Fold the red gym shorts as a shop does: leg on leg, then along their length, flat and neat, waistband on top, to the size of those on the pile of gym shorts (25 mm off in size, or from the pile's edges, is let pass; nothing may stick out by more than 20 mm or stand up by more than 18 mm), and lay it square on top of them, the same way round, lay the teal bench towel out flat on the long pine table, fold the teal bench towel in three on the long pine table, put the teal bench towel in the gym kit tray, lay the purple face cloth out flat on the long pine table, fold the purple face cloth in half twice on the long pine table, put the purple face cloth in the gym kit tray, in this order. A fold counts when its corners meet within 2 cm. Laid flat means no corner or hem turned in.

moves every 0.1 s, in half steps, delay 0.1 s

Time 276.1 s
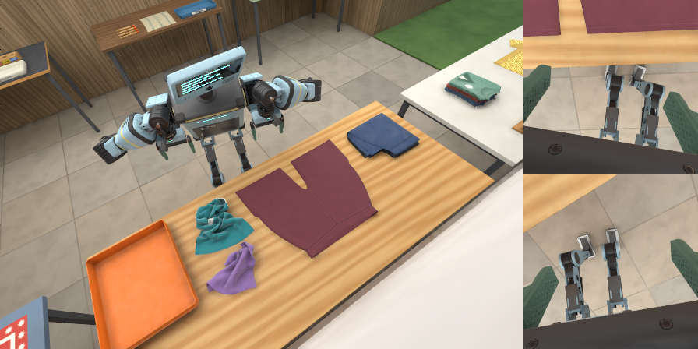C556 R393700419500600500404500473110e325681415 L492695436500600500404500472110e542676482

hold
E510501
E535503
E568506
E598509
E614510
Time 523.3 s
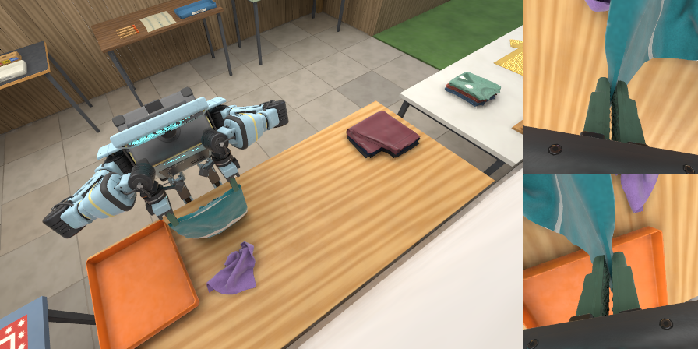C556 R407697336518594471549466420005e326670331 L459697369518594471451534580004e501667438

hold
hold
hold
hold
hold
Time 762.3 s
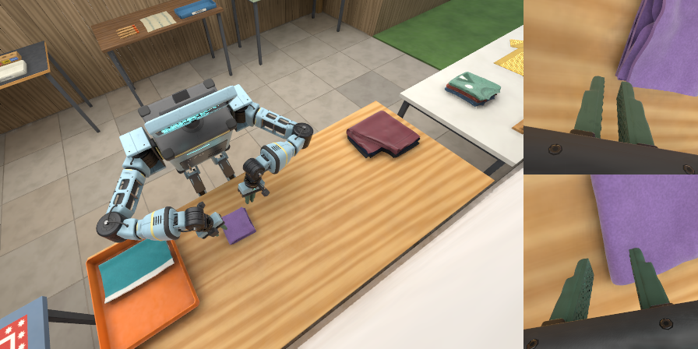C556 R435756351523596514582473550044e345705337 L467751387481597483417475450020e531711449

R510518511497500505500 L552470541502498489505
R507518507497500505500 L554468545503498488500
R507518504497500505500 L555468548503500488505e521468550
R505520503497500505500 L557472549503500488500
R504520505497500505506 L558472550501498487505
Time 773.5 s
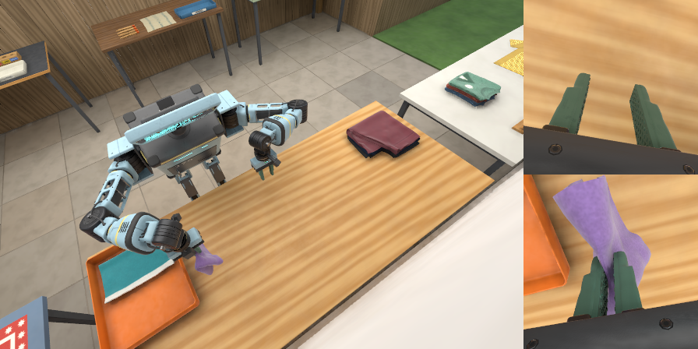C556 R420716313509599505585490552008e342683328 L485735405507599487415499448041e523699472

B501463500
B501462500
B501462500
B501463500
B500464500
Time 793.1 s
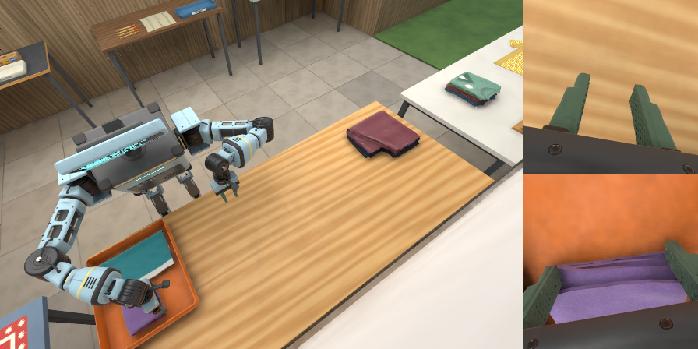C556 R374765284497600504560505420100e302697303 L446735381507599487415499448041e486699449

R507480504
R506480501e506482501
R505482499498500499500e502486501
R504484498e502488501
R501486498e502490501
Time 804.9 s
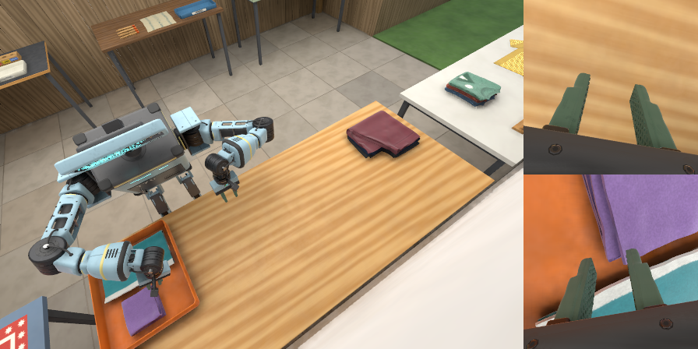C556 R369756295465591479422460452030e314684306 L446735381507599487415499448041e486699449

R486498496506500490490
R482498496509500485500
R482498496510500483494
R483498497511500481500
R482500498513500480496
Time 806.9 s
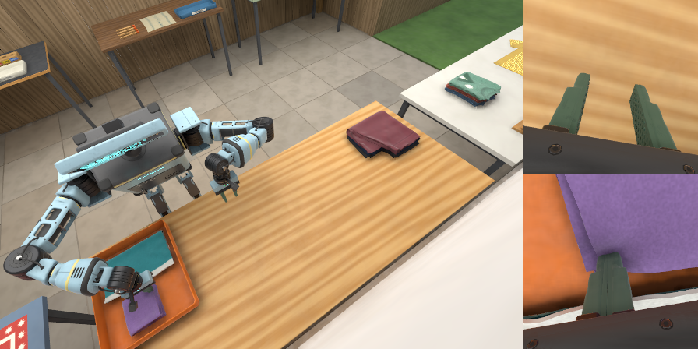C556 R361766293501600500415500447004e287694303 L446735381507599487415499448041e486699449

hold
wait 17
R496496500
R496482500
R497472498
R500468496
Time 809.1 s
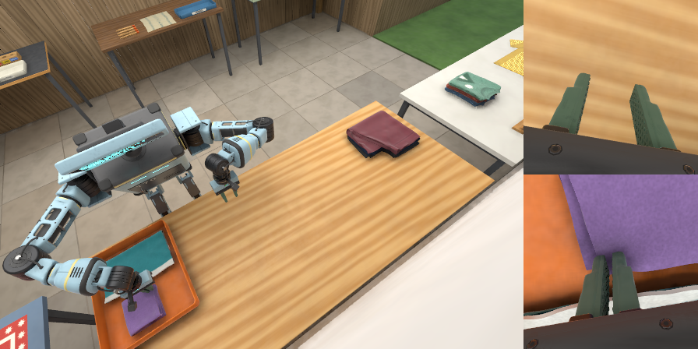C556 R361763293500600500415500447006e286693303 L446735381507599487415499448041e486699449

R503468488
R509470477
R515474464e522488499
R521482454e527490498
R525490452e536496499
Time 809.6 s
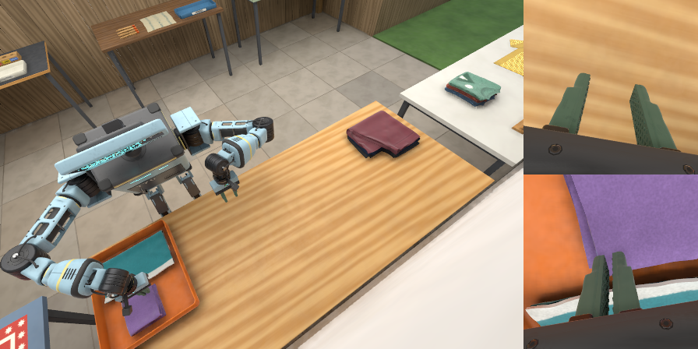C556 R363755286500600500415500447006e290690303 L446735381507599487415499448041e486699449

R526498453e539502498
R528500451
R530502451
R527504456
R522510464
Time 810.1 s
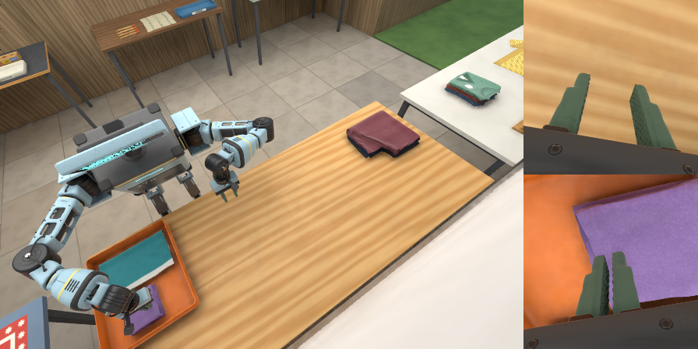C556 R371755273500600500415500447006e301692303 L446735381507599487415499448041e486699448

R517520480
R514530492
R510536499
R508538502
R504536500e510514499
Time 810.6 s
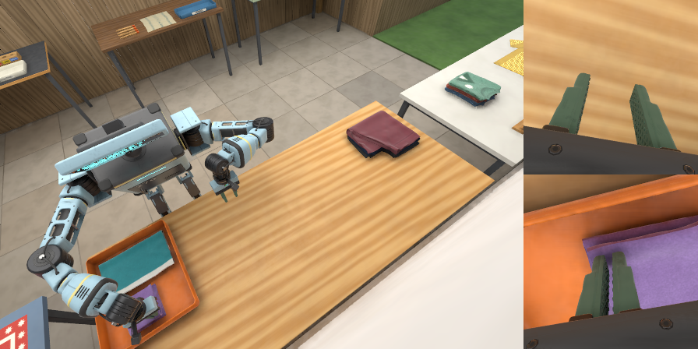C556 R374762270500600500415500447006e306696303 L446735381507599487415499448041e486699448

R501532498e507512500
R498520499e500508500
Re500502500
hold
hold
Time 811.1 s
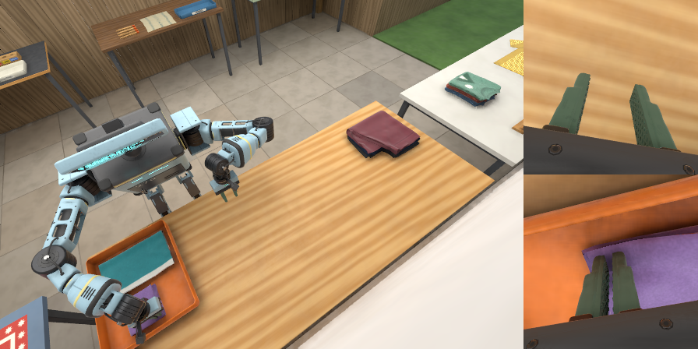C556 R375766270500600500415500447006e307697304 L446735381507599487415499448041e486699449

hold
hold
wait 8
R497492501
R497470501502500501503
R497456501501500503500
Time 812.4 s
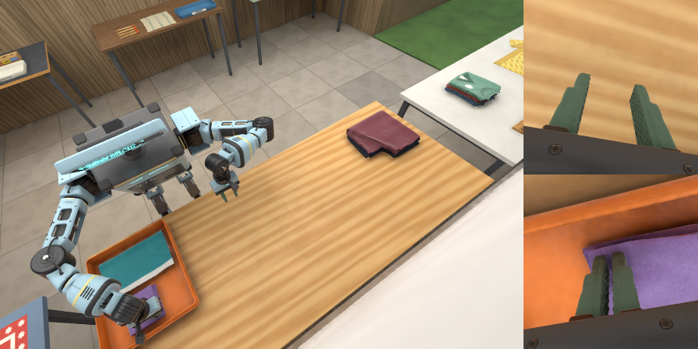C556 R375763270500600500415500447008e306696304 L446735381507599487415499448041e486699449

R497450505497500505509
R495454527494500510500
R491460549492500514508
R490468559491500515500e494462506
R488476558490500517509
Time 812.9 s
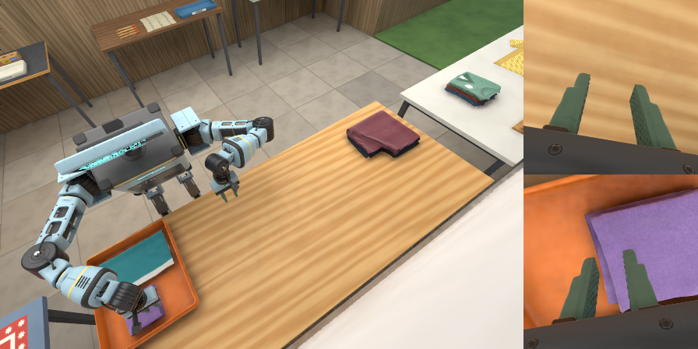C556 R373752278491599494415489448025e305687304 L446735381507599487415499448041e486699449

R487486555489500519500
R489490552490502517506
R491494546492502516500
R490494539494500513500
R494498525496500507500
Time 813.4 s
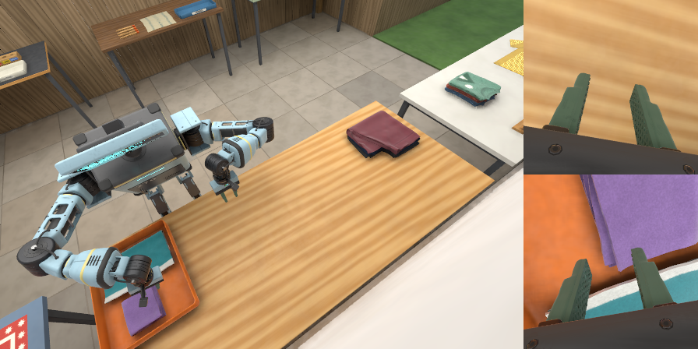C556 R370749291476596485418472450040e308682306 L446735381507599487415499448041e486699448

R498500508
hold
R500500500502500501500
hold
R498500499
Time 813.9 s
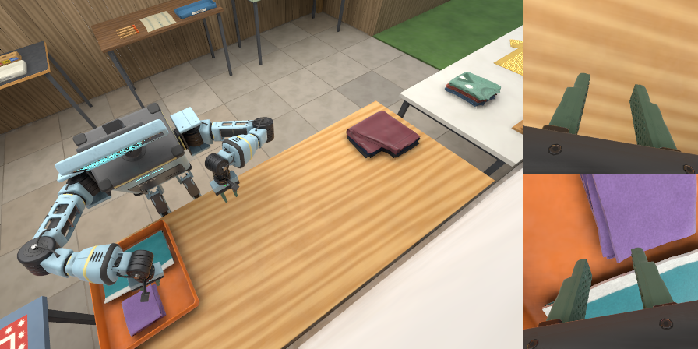C556 R370749293475596485418471450040e308682306 L446735381507599487415499448041e486699448

R485498498504500493500
R469496497507500485500e440496494
R458496493507498481500e422500494
R452498490508498479500e415504497
R449498492512500477500
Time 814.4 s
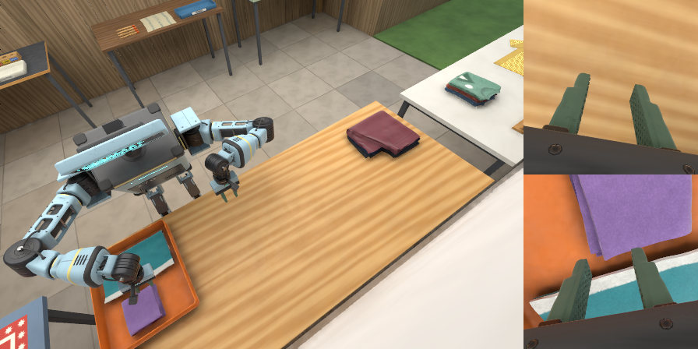C556 R362748291487599490416484448040e293683305 L446735381507599487415499448041e486699449

R446496493513500475500
R446494493512500477500
R449490492511500478500
R456492492510500480500
R464494494508500484500
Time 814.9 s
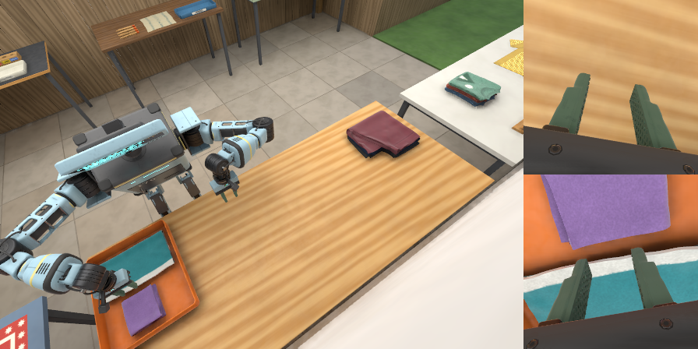C556 R348746289509600500415508448040e268687308 L446735381507599487415499448041e486699449

R479496496505500491500
hold
R500500500500500500500
hold
R500502500500500500495
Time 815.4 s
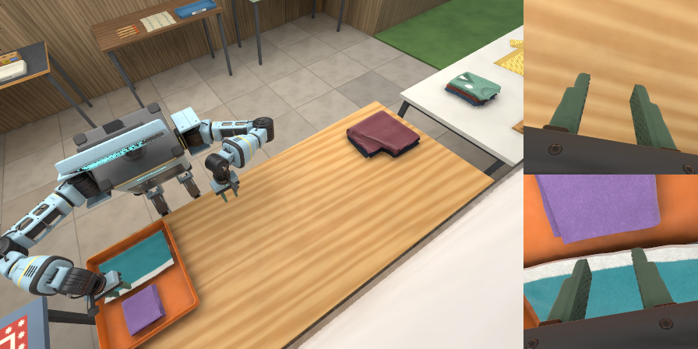C556 R345746289513599502415512448040e264689310 L446735381507599487415499448041e486699449

R507504504
R513508506501500503492
R516508508500500504500
R517510506499500506494
R519512507
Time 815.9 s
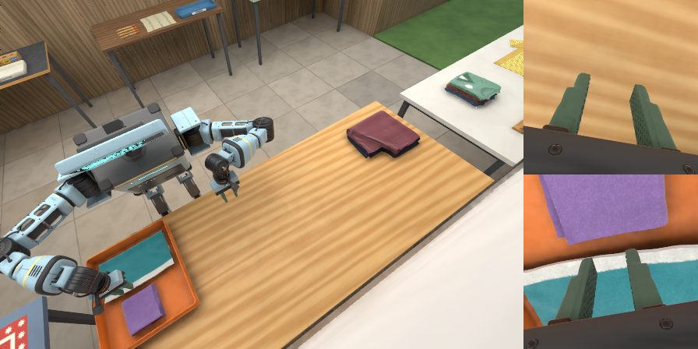C556 R348748290510599502415510448023e268689308 L446735381507599487415499448041e486699448

R521516508500500504493
R521516508500500504500e530492493
R522516506499500506493e533492492
R522518506499500506500
R521522508500500504500
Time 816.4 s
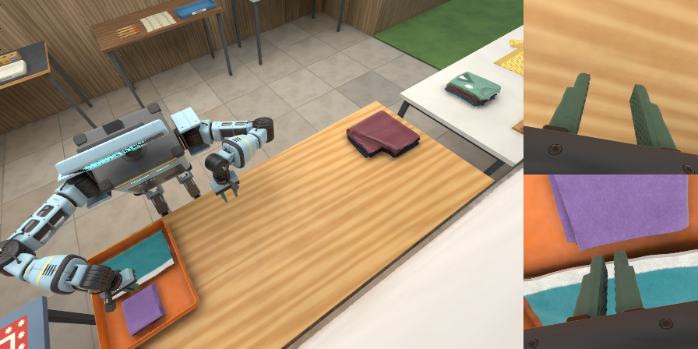C556 R354752292505600501415505448009e276688306 L446735381507599487415499448041e486699449

R520524510500500504500
R520522510500500504491
R516524508500500504500
R514524504498500503500
R512526503498500503500
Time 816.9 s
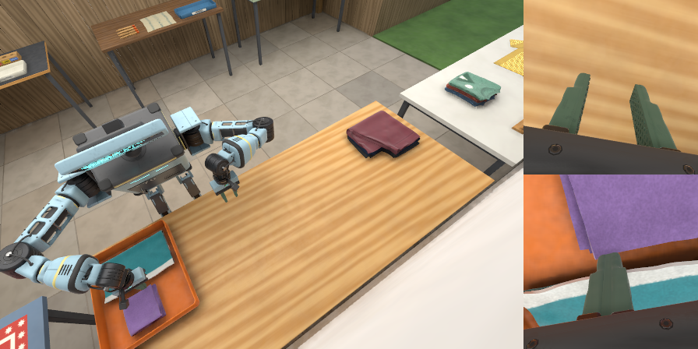C556 R359758294501600501415501448000e283690304 L446735381507599487415499448041e486699449

R511526502
R512524500
R513520498
R514516499
R516514500
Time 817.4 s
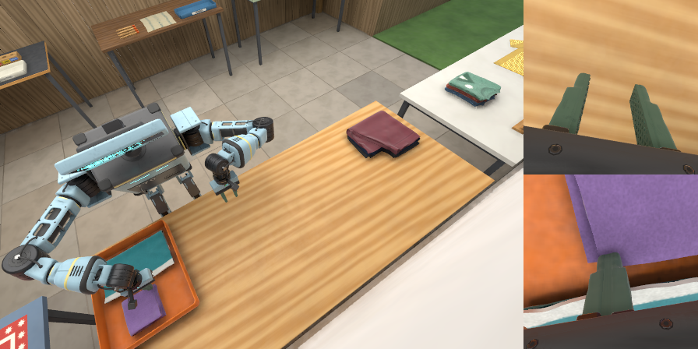C556 R362764294500600500415500448000e287693303 L446735381507599487415499448041e486699449

R513516498
R507516497
R503512499
hold
hold
hold
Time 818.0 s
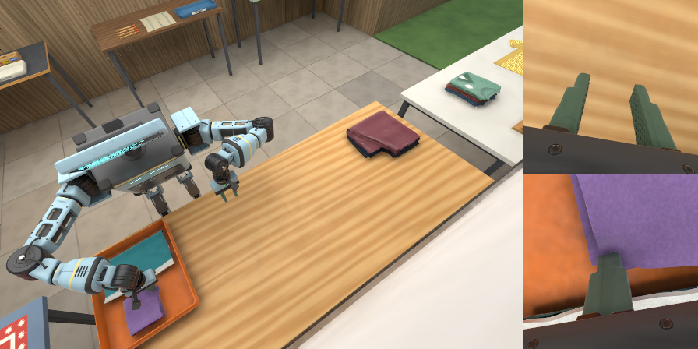C556 R364766294500600500415500448000e289694303 L446735381507599487415499448041e486699449

hold
hold
hold
hold
hold
hold
hold
hold
hold
hold
hold
hold
hold
hold
hold
hold
hold
hold
hold
hold
hold
hold
hold
hold
hold
hold
hold
R500510500
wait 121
R497494501e504490500
R497480501
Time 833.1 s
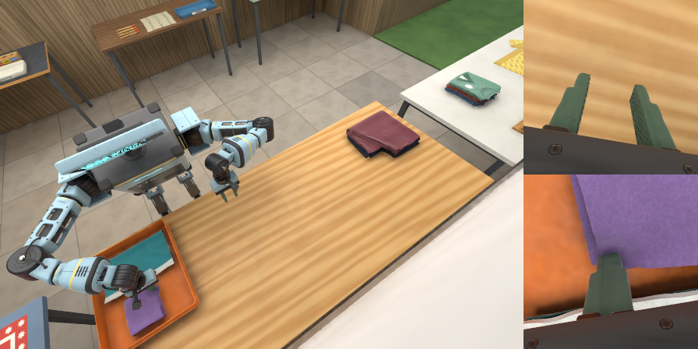C556 R364766294500600500415500448000e289693303 L446735381507599487415499448041e486699449

R500470500501500503500
R500464500498500503515
R503462502493500512500
R506466501487500520519
R511470502485500524500
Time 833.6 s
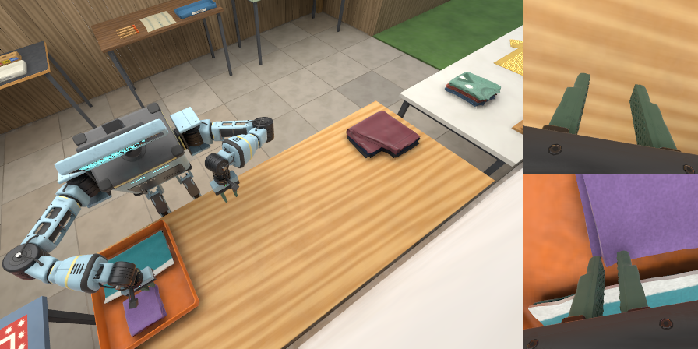C556 R364757294494600496415493448022e294687304 L446735381507599487415499448041e486699449

R514476504485500524509
R518482504487500520500
R518488504490500517500
R511494502494500510500
Re514490504
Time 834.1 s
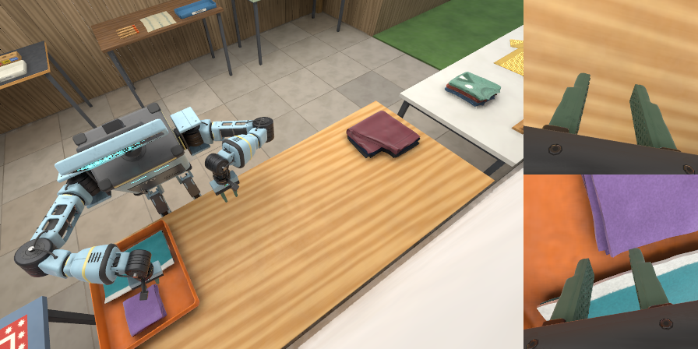C556 R369752295476596485418472450036e307683305 L446735381507599487415499448041e486699449

R500500500
hold
hold
hold
R482494498504500493505
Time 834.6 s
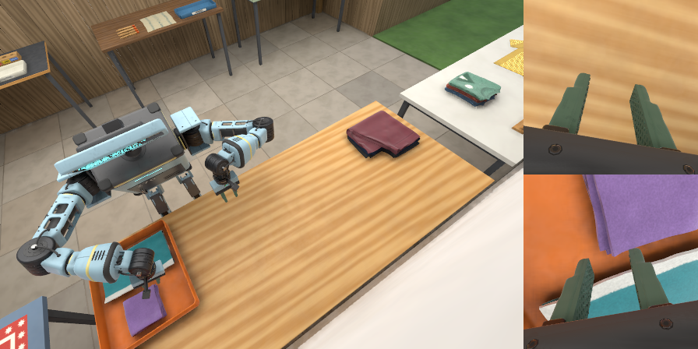C556 R369752295475596485418471450036e307682306 L446735381507599487415499448041e486699449

R463488496508500484500
R447480491510500476500
R444478489512500472500
R444480489513500471500
R445486490512500472503
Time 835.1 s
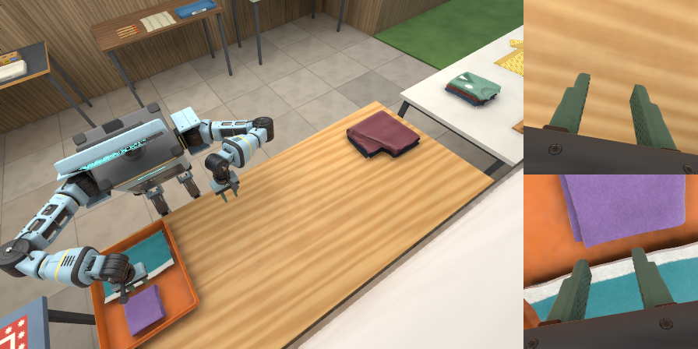C556 R356747293496600494415494448041e282684305 L446735381507599487415499448041e486699449

R448488489510500476500
R456488492508498479500
R474492496506500487500
hold
R501500498
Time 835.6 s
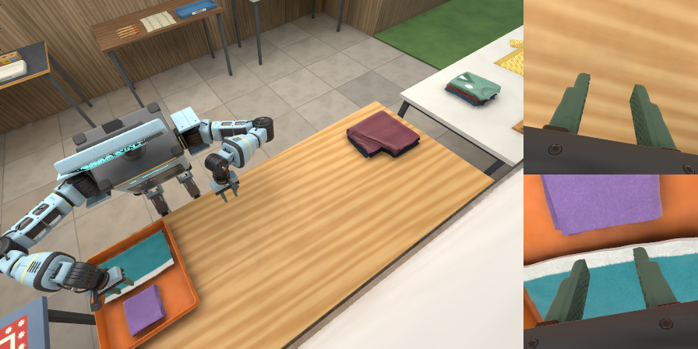C556 R347745292512599500415510448044e265688309 L446735381507599487415499448041e486699449

hold
R499498502500500500510 L499498502500500500511
R493486512497500501500e492490505 L497492505
R486470522495500501515e482482510 L494484510498500499519
R478458531492500502500e474478515 L492480514
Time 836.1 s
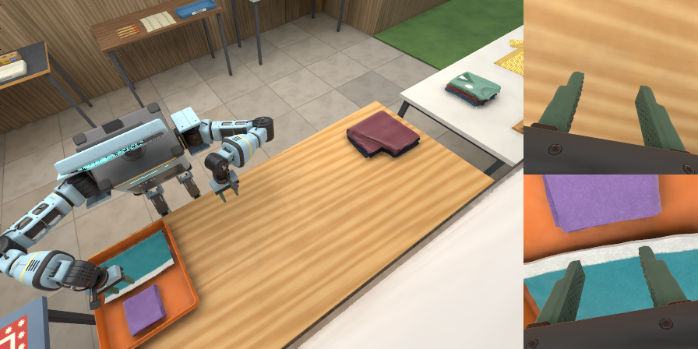C556 R346742294511599498415509448067e264686310 L446733382507599487415499448066e486698449

R474454538492500502512 L490480517499500497513
R471456543492500502500 L491478518499500497500
R471460548493500500508 L492478516498500499509
R469462554493500500500 L494478517498500499500
R469466558493500500508 L494480517498500499507
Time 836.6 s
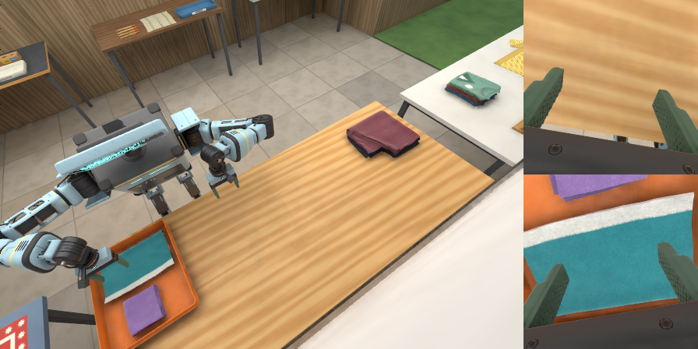C556 R338730306511599490415504448087e255682315 L444727386509598485415500448088e486696451

R470468557493500500500 L492482516498500499500
R470472552493500500505 L494484513498500499505
R471480548495500501500 L498486511498500499500
R476486544495500501500 L501492510
R486492527 L501496505
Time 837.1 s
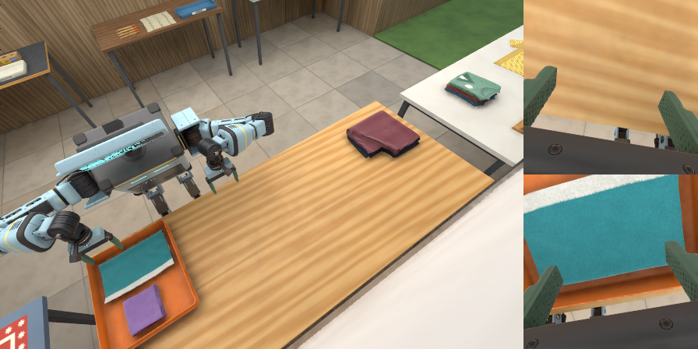C556 R330724320511598483415500448100e249681319 L443723390510598483415500448100e486694453

hold
hold
hold
hold
hold
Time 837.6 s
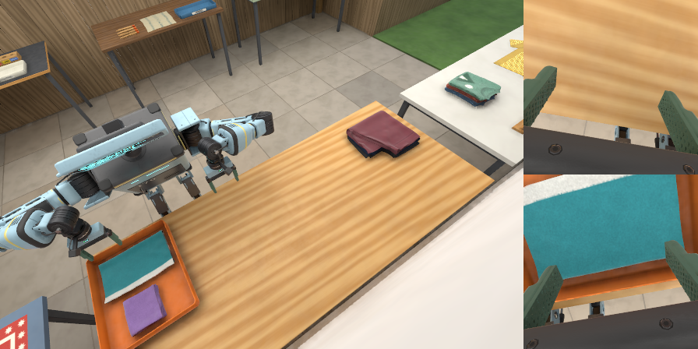C556 R330723321510598483415500448100e249681320 L443723390510598484415500448100e486694453

hold
hold
hold
hold
hold
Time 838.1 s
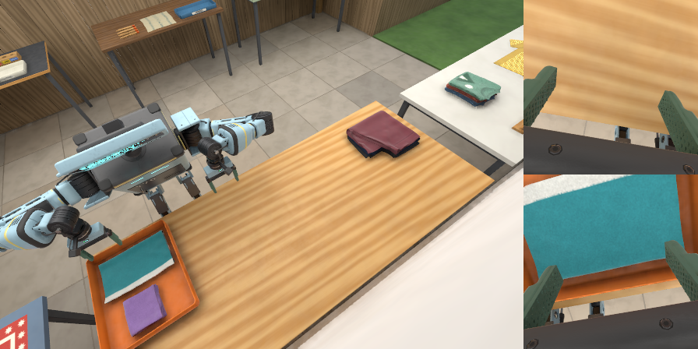C556 R330723321510598483415500448100e249681319 L443723390510598484415500448100e486694453

hold
hold
hold
hold
hold
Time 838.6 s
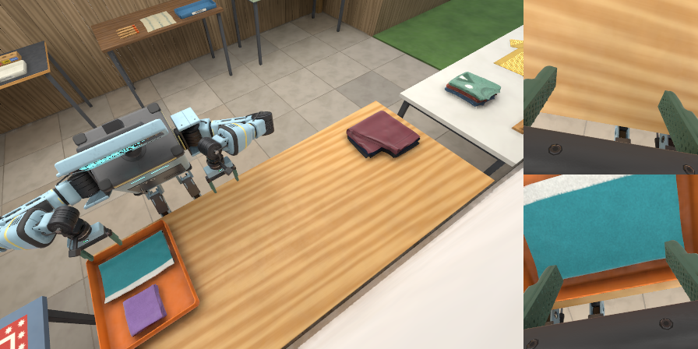C556 R330723321510598483415500448100e249681319 L443723390510598484415500448100e486694453

done
